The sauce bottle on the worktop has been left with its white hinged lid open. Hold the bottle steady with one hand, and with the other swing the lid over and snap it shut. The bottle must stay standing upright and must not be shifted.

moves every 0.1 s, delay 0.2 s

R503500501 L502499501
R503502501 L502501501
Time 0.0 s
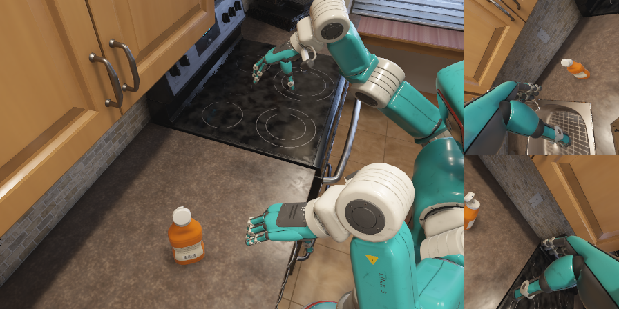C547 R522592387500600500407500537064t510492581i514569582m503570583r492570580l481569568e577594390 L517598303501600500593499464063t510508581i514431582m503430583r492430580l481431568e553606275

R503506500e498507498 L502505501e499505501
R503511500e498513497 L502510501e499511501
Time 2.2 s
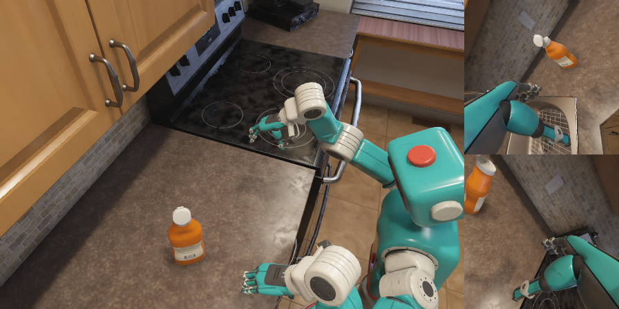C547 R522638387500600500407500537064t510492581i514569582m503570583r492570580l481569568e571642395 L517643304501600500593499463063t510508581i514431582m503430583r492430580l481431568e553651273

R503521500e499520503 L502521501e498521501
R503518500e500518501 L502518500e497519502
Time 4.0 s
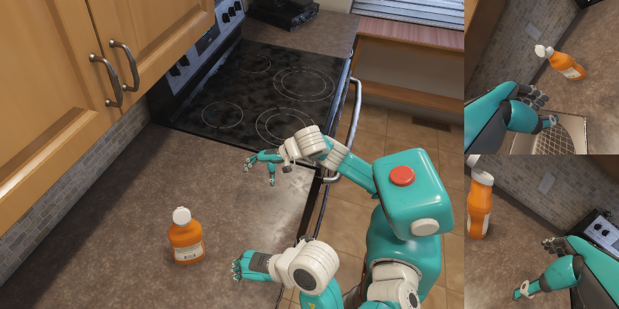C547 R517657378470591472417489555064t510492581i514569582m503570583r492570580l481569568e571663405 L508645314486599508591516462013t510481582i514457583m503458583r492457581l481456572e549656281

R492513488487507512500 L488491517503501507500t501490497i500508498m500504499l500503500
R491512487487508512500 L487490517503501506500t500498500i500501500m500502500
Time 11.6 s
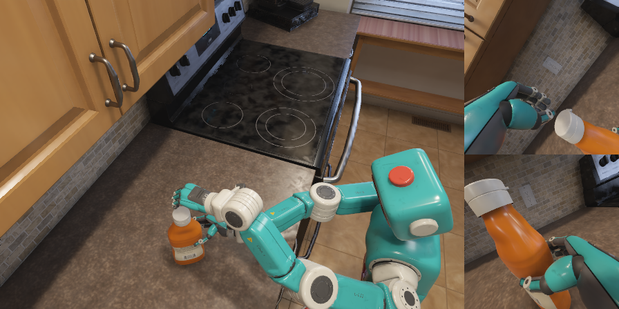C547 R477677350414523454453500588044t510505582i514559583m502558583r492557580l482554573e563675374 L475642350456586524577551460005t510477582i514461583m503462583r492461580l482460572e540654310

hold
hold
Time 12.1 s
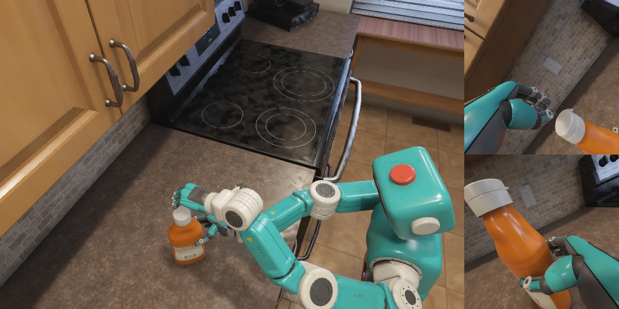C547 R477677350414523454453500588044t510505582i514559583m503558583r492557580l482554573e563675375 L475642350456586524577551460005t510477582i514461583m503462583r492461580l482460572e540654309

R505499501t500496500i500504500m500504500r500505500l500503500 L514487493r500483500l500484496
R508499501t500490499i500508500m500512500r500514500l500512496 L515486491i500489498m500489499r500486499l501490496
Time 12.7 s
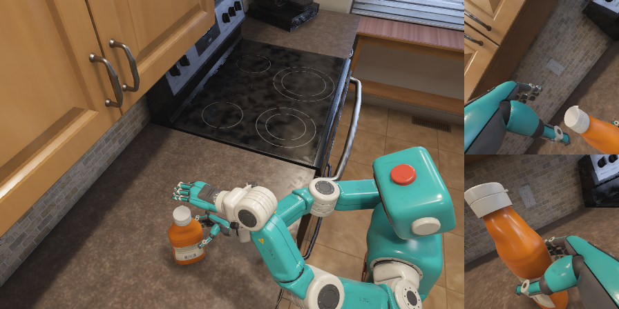C547 R480677351414523454453500588064t510494582i514568583m502569583r492569581l482566569e562675382 L482634345456586524577551460063t510507581i514433583m503431583r492430581l481432568e541651305

R542490514 L516492485
R540489513e508503530 L514494487
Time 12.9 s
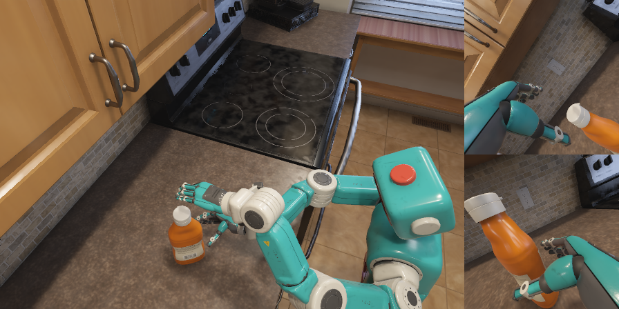C547 R487675353414523454453500588064t510492581i514569582m502570583r492570581l482568568e563675391 L485632342456586524577551460063t510507581i514433583m503431583r492430580l482431568e542651302

R535489511 L511495490
R526491508 L508496492
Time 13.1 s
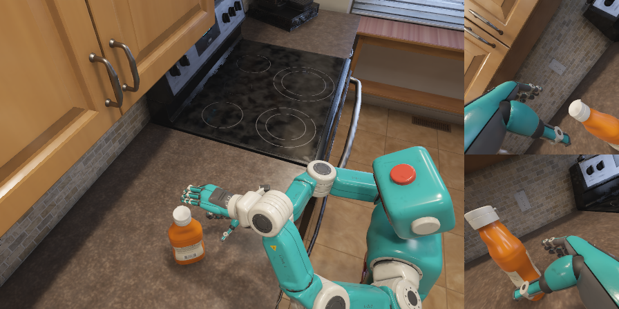C547 R493674355414523454453500588064t510492581i514570582m502570583r492570581l482568568e564675395 L487631340455586524576551460063t510507581i514433583m503431583r492430580l482431568e542651300

R519494505 L506497494
R511497502 L505499497
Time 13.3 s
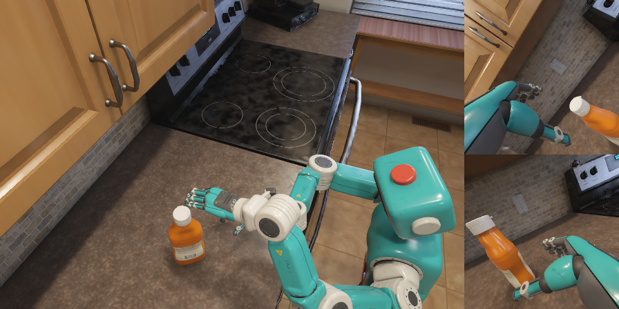C547 R500672358414523454453500588064t510492581i514570582m502570583r492570581l482569568e566676400 L489630338456586524577551460063t510507581i514433583m503431583r492430580l482431568e543651299

hold
L502500501
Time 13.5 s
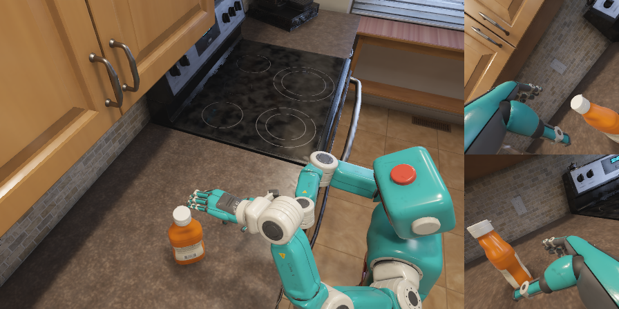C547 R505670359414523454453500588064t510492581i514570582m502570583r492570581l482569568e567675403 L490630336456586524577551460063t510507581i514433583m503431583r492430580l482431568e543651297

hold
hold
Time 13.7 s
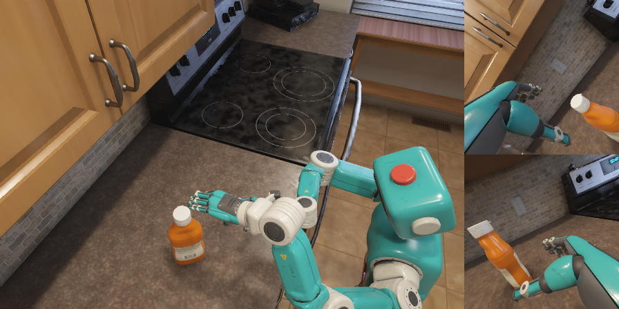C547 R505670359414523454453500588064t510492581i514570582m502570583r492570581l482569568e567675403 L490630336456586524577551460063t510507581i514433583m503431583r492430580l482431568e543651297

hold
hold
R500499500
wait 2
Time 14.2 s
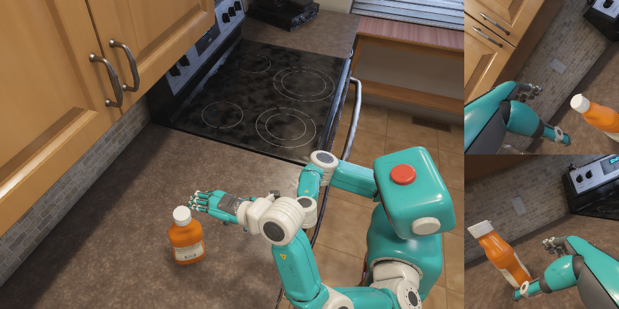C547 R505670359414523454453500588064t510492581i514570582m502570583r492570581l482569568e567675403 L490630336456586524577551460063t510507581i514433583m503431583r492430580l482431568e543651297

hold
hold
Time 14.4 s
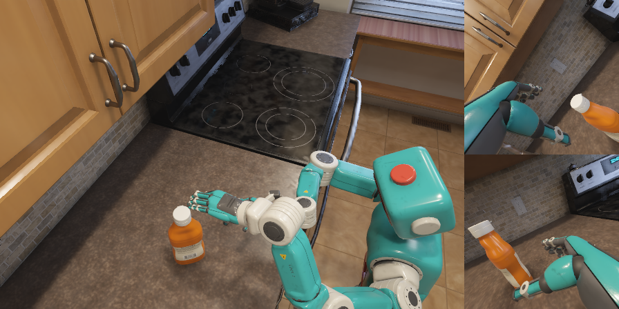C547 R505670358414523454453500588064t510492581i514570582m502570583r492570581l482569568e567675403 L490630336456586524577551460063t510507581i514433583m503431583r492430580l482431568e543651297

hold
hold
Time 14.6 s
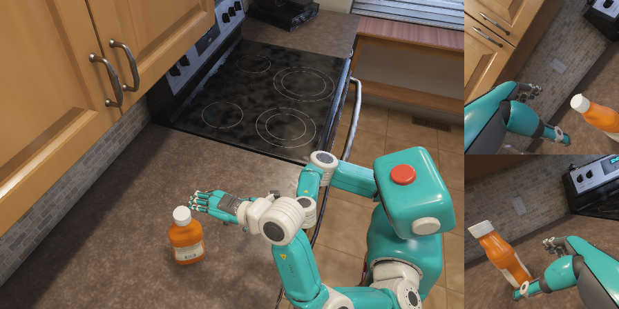C547 R505670359414523454453500588064t510492581i514570582m502570583r492570581l482569568e567675403 L490630336456586524577551460063t510507581i514433583m503431583r492430580l482431568e543651297

hold
hold
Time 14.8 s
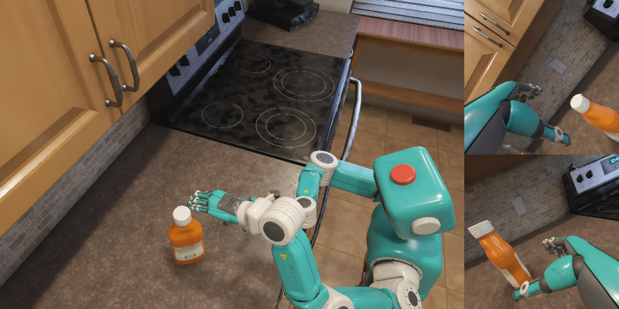C547 R505670359414523454453500588064t510492581i514570582m502570583r492570581l482569568e567675403 L490630336456586524577551460063t510507581i514433583m503431583r492430580l482431568e543651297

hold
hold
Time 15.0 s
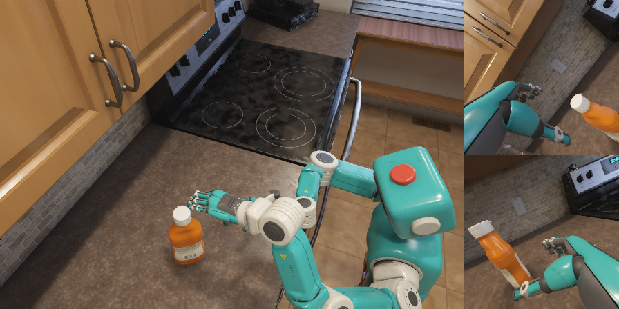C547 R505670359414523454453500588064t510492581i514570582m502570583r492570581l482569568e567675403 L490630336456586524577551460063t510507581i514433583m503431583r492430580l482431568e543651297

done
